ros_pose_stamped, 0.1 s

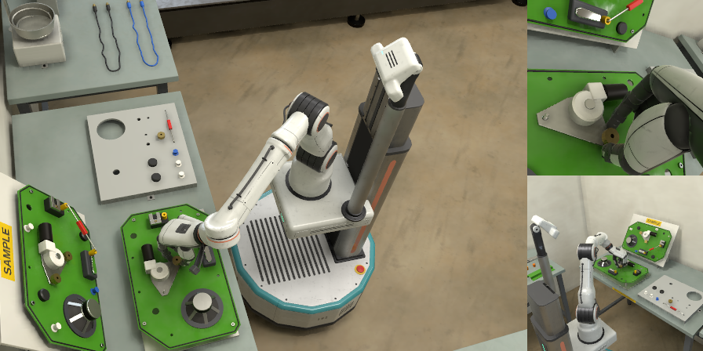R 590 288 52, 0 0 -100, 73 -68 0, 8, tips 17 45 177, 26 87 179, 9 64 99, -14 58 89, -30 58 79. Base. Camera 689 1105 1601, -23 -55 -80, -96 26 9
pose: {position: {x: 0.5905, y: 0.2882, z: 0.0522}, orientation: {x: 0.917, y: 0.399, z: 0.001, w: 0.001}}
gripper: {position: 0.0084}
thumb: {thumb_x: 0.0168, thumb_y: 0.0455, thumb_z: 0.1769}
index: {index_x: 0.0257, index_y: 0.0867, index_z: 0.1786}
middle: {middle_x: 0.0094, middle_y: 0.0637, middle_z: 0.0991}
ring: {ring_x: -0.0136, ring_y: 0.0582, ring_z: 0.0886}
little: {little_x: -0.0303, little_y: 0.0576, little_z: 0.0794}
base: {forward: 0.0000, left: 0.0000, turn_left: 0.000}

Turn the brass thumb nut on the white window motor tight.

pose: {position: {x: 0.5900, y: 0.2887, z: 0.0520}, orientation: {x: 0.917, y: 0.399, z: 0.001, w: 0.001}}
gripper: {position: 0.0000}
thumb: {thumb_x: 0.0208, thumb_y: 0.0455, thumb_z: 0.1759}
index: {index_x: 0.0217, index_y: 0.0867, index_z: 0.1776}
middle: {middle_x: 0.0094, middle_y: 0.0636, middle_z: 0.0983}
ring: {ring_x: -0.0137, ring_y: 0.0582, ring_z: 0.0888}
little: {little_x: -0.0300, little_y: 0.0576, little_z: 0.0793}
base: {forward: -0.0001, left: 0.0001, turn_left: 0.000}
